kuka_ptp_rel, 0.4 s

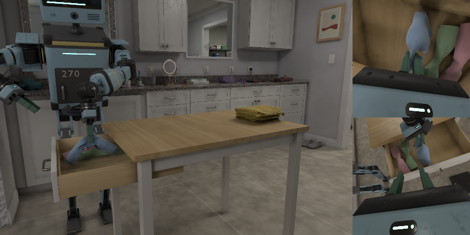R joints 89 60 -71 98 114 -57 120, 522 -222 884, 10 71 -69, 99 -13 0, 42. L joints 101 -3 -99 51 71 -65 149, 615 -32 750, 23 -4 -97, -97 1 -23, 9. Torso joints 405. Base. Camera 1630 -150 1017, -87 45 -18, 46 89 -1

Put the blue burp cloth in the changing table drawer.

L: PTP_REL {A1 -0.89, A2 -4.67, A3 -1.52, A4 -6.98, A5 -0.99, A6 -2.47, A7 -0.66}
